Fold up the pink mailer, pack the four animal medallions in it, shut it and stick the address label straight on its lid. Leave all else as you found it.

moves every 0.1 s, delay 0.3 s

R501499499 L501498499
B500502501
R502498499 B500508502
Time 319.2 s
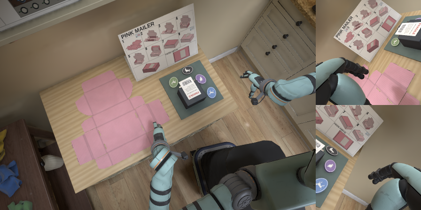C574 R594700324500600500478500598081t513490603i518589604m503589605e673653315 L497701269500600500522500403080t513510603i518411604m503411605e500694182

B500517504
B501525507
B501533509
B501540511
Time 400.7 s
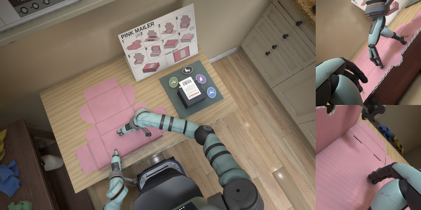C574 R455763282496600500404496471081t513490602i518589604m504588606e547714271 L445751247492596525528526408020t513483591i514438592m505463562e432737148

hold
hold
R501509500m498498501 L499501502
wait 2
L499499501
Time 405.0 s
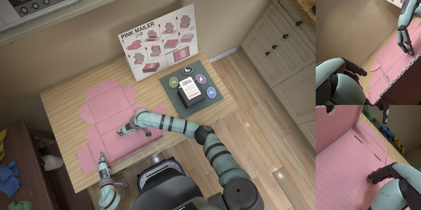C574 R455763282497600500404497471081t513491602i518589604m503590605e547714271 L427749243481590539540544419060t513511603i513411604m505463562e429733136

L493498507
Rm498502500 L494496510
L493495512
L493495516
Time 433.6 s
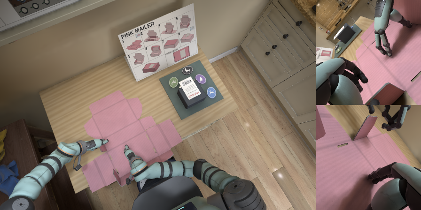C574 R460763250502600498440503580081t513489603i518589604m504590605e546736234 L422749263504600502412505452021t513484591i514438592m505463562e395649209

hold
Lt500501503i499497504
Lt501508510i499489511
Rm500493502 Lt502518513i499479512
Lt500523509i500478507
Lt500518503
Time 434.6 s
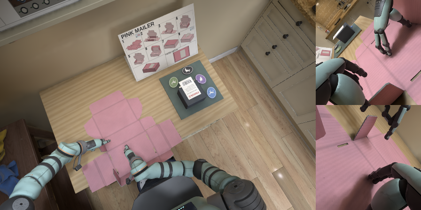C574 R460763250502600498440503580081t513489603i518589604m504590605e546736234 L422749263503600502412504452056t514506604i512412604m505463562e395649210

L500498500499500500500t500499501i500502501
L499499501496500498500t500489501i500512502e501505503
L499500504493501497500t500484501i500517501e503509505
L498501505490501496500e505512509
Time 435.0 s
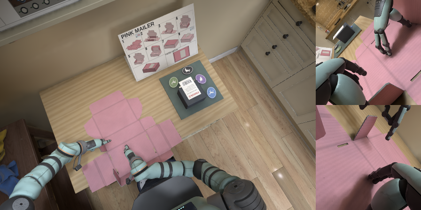C574 R460763250502600498440503580081t513489603i518589604m504590605e546736234 L422749263503600502412504452060t513510603i513411604m505463562e395649210

R502504500 L496500506488500495500t500490500i500504500e507514511
L497501505487500495500t500489500i500511500m500500499e508517512
L498501505488500495500t500497500i500503500m500500501e508519511
L498502503490500495500t500490499i501511499m500500499e506521509
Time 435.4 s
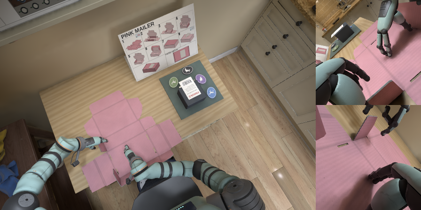C574 R460763250502600498440503580081t513489603i518589604m503590605e545738234 L421750265509599490412503453037t513495605i513427605m505463562e397652212

L499499503492500496500t500502500i500497500m500500501e505517506
R502505499 L500499501495500499500e502511503
L501499500e501504501
L501499500500500500500e501502501
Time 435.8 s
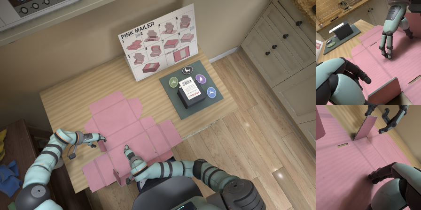C574 R460762250502600498440503580081t513489603i518589604m504590605e545737234 L420750266516595473412501452025t513487604i513435605m505463562e400660216

hold
Rm500493501
hold
hold
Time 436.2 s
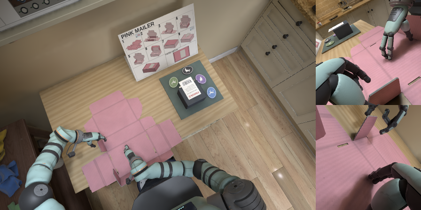C574 R460763250502600498440503580081t513489603i518589604m504590605e546736234 L420750266517594470412500452031t513491605i513430605m505463563e400662217

L500499499
Rm499493502
hold
L501499500
hold
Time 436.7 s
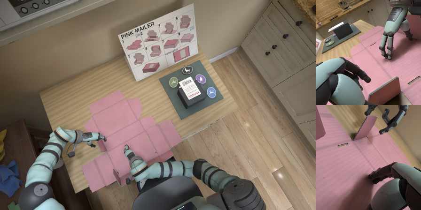C574 R460763250502600498440503580081t513489603i518589604m504590605e546737234 L420750266517594470412500452031t513491605i513430605m505463563e400662217

hold
Lt500495500i500505500
hold
Rm500492503 Li500505500
Lt500496500i500505500
Lt500496500i500505500
Lt500496500i500505500
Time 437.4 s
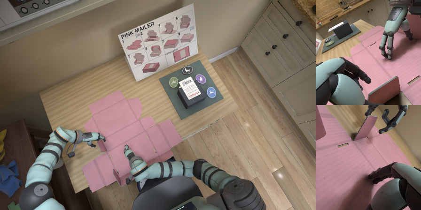C574 R460763250502600498440503580081t513489603i518589604m503590605e546737234 L420751266517594470412500452027t513488605i513434605m505463563e400663217

Lt500496500i500505500
Lt499495500i499505500
Lt499495500i499505500
Lt500495500i500505500
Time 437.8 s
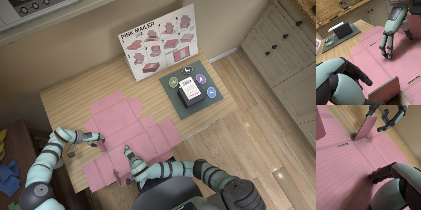C574 R460762250502600498440503580081t513489603i518589604m503590606e546737234 L420751266517594470412500452019t513483605i513439605m505463563e400663217

Rm500493501 Lt500495500i501506500
Lt500495500i501506500
Lt500495500i501506500
Lt500494500i501506500
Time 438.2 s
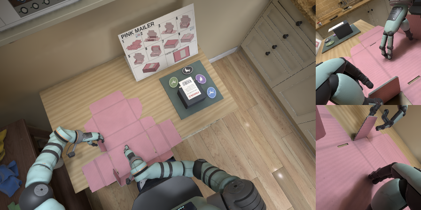C574 R460762250502600498440503580081t513489603i518589604m503590606e546737234 L420751266517594470412500452011t513478605i512445606m505463563e400663217

Lt500494500i500506500
Lt500494500i500506500
Lt500494499
Lt500496499
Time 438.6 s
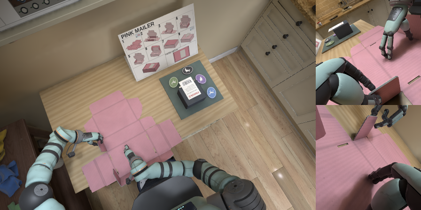C574 R460763250502600498440503580081t513489603i518589604m503590605e546737234 L420751266517594470412500452002t513472605i514452606m505463563e400663217

Rm501493502 Lt500492497i501508497m500500499
Lt502485494i503515494m500500497
Lt502480491i504519491
Lt502479491i503517492m500500497
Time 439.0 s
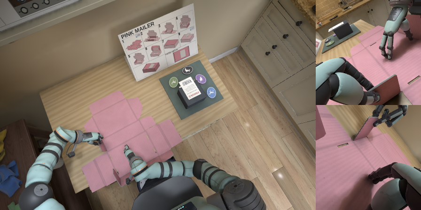C574 R460763250502600498440503580081t513489603i518589604m503590605e546737234 L420751266517594470412500452000t513468605i514456606m505463563e400663217

Li503516492m500500497
hold
Rm500493503 Lm500500497
hold
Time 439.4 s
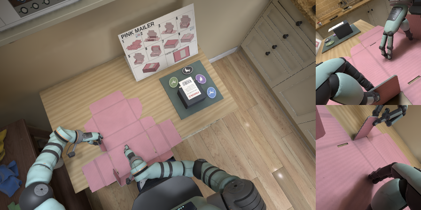C574 R460763250502600498440503580081t513489603i518589604m504590605e546737234 L420751266517594470412500452000t513468605i514458605m505463560e400663217

hold
Lm500500498
Rm500493502
R502507499
R502508499m500493501 Lt503481492m500499498
R503509499
hold
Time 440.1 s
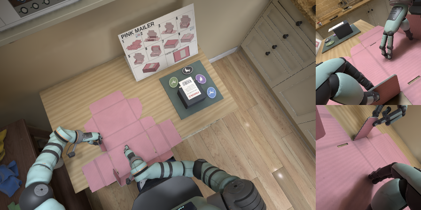C574 R460762250502600498440502580081t513489603i518589604m504590606e546737234 L420751266517594470412500452000t513467604i514458605m505463555e400663217

hold
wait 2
L502497499501500501500
R502508500 L504495498503500502500
Rm499492503 L505494495504500502500e491491490
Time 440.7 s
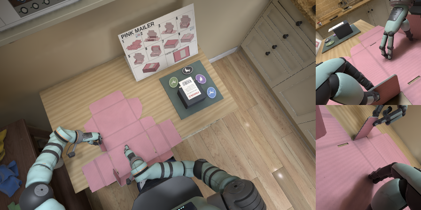C574 R460763250501600499440502580081t513489603i518589604m504590604e546737234 L420751266517594470412500452000t513468604i514458605m505462553e400663217

L506493493506500503500e488489486
L508492492507500504500e489485485
L510491490508500504500
Rm500493503 L511492489509500505500
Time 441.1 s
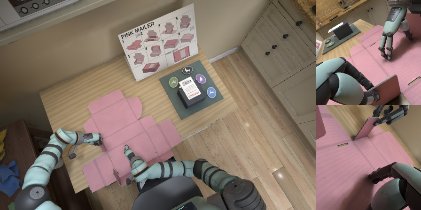C574 R460763250501600499440501580081t513489603i518589604m504590604e546737234 L421750265515595474412500452000t513468604i514458605m505462553e398660215

L512493488510500506500
L512494485510501506500
Rm500493504 L512495482511501506500
L512497481512500506500
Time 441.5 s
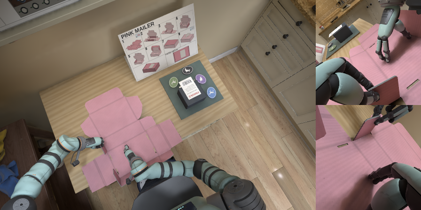C574 R460763250501600499440501580081t513489603i518589604m503589605e546737234 L424747262508599487412500452000t513467604i514458605m505462553e394653208

Rm500494503 L512499482511500506500
L508499488506500504500
L504499495502501501500
R503508500
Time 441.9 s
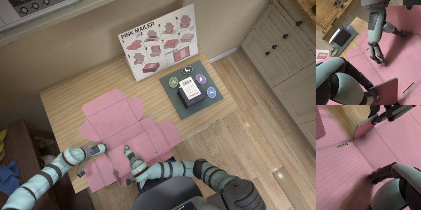C574 R460763250501600499440501580081t513489603i518589604m503589606e546737234 L428746256498600505412500452000t513467604i514457605m505462553e390648200

hold
Rm500495502 L502499498500500500500
L505500492504500503500t504481492
L509502485509500505500
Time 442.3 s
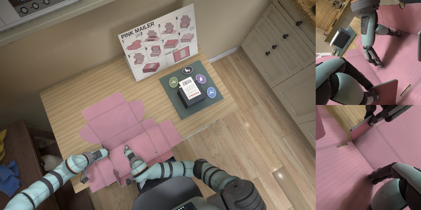C574 R460763250501600499440501580081t513489603i518589604m503589606e546737234 L429746253495599511412500453000t513467604i514457605m505462553e389647198

L510504483510500506500
Rm500496502 L509506483510500506500
L509507485510500505500
L508508487509500505500
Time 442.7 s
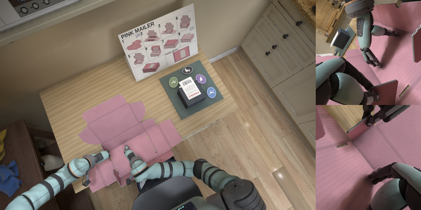C574 R460763250501600499440501580081t513489603i518589604m504589606e546737234 L431747251491598518412501452000t513467604i514457605m505462553e388647196

Rm500497501 L507509489507501505500
L506508491506501504500
L504506493505500502500
Rm500497502 L503505495503500502500
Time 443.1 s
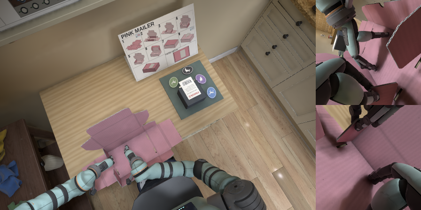C574 R460763250501600499440501580081t513489603i518589604m504588606e546737234 L433749246483593533412501452000t513467604i514457605m505462553e386651193

hold
hold
hold
R502508500m500498502 L501502499t506471485i506527485
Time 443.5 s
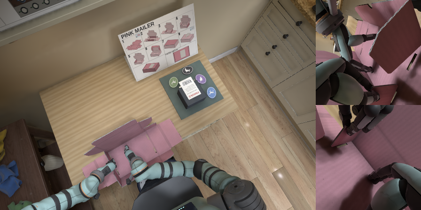C574 R460763250501600499440502580081t513489603i518589604m504589605e546737234 L435752243479589541412501452000t513467604i514457605m505462553e385655192

L501505499t507463476i508534475
L501507499i509535474
L501507500i509536474
L500506501t507464476
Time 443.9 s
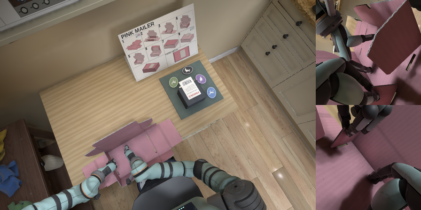C574 R460763250501600499440502580081t513489603i518589604m504589605e546737234 L435752243478589541412500453000t513467604i514457605m505462553e385655192

L500507501
L500508501
R501509502 Lt506464476i509536472
hold
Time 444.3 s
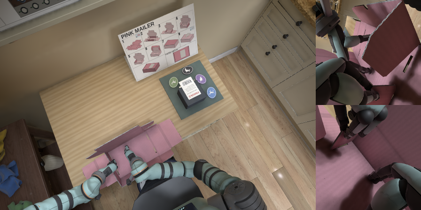C574 R460763249501600499440501580081t513489603i518589604m503590605e546737234 L435754242478588541412501453000t513466604i514458605m505462553e385657192

L499507501
Rm500496503 L499507501
hold
hold
L499508501
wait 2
R502500502
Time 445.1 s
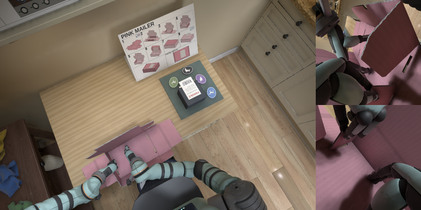C574 R460763249501600500440501580081t513489603i518589604m503590605e546737234 L436754242478588542412501453000t512466604i514458605m505462553e384657192

R504490502
R504481503m500495501
R504476504498499499500m500501498e495499503 L500507501499500500500
R508480506499495500500m500503498e504497517
R513487509500490500500e514498521
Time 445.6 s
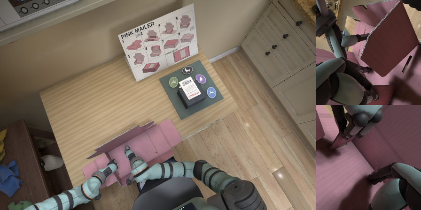C574 R461761249503600498440503580081t513489603i518589604m503587607e546737233 L435754242478588542412501453000t512466604i514457605m505462553e384657192

R518490511500488500500m500502499e520497521
R520491513500487500500e524494526
R521491513500487500500e526492527
R521492514499486500500
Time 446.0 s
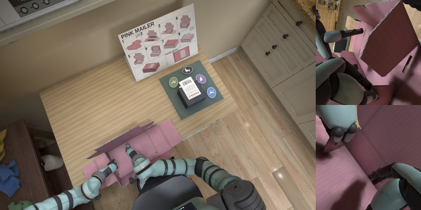C574 R464753252503600497434504575081t513489603i518589604m503589606e548736238 L435754242479588542412501452000t512466604i514458605m505462553e384658191

R522492514499485500500
R522491515500485500500
R523493516500485500500
R523495517500484500500
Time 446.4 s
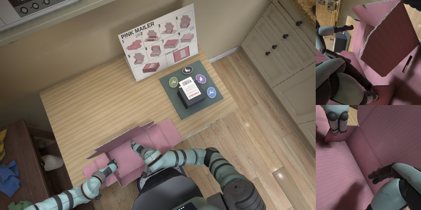C574 R473749257503600498420504560081t513489603i518589604m503590605e559733249 L436754242479588542412501452000t512466604i514458605m505462553e384658191

R523497518500484500500
R523500519499484500500
R523501519499484500500
R523501520500484500500
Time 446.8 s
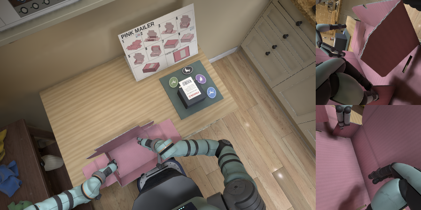C574 R483747263503600499408503539081t513489603i518589604m503590605e572728257 L436754242479588542412501452000t512466604i514458605m505462553e384658191

R522502520500484500500
R522503519500483500500
R522503518500483500500
R522503518500484499500e515488503
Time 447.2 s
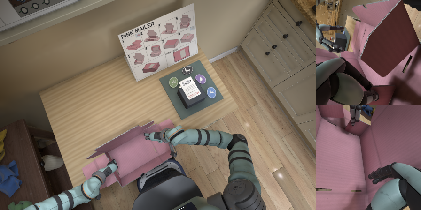C574 R493747271503600500401503515081t513489603i518589604m503590605e586720263 L436754242478588542412501452000t512466604i514458605m505462553e384658191

R522503518499485499500
R520503519499485500500
R512504524500485500500
R505506530501485500500
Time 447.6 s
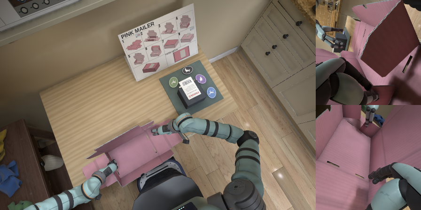C574 R503748279503600501401503490081t513489603i518589604m503590605e594713265 L436754242478588542412501452000t512466604i514458605m505462553e384658191

R502508531500486499500
R500508529500488499500
R493506525500490500500 L499508500
R487505521501492500500 L499507500
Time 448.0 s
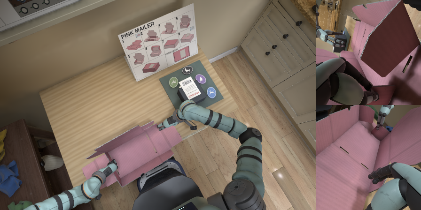C574 R509751290503600501405503468081t513489603i518589604m503590605e594709268 L436754242478588542412501452000t512467604i514458605m505462553e384658191

R482503513
R479501506501498499500
R479501497
R482501491
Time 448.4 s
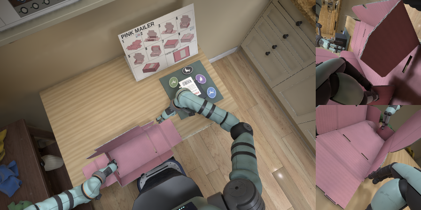C574 R507754301503600501412503453081t513489603i518589604m503590605e584708274 L436754242478588542412501452000t512466604i514458605m505462553e384658191

R489500493
R497499498500500501500
hold
hold
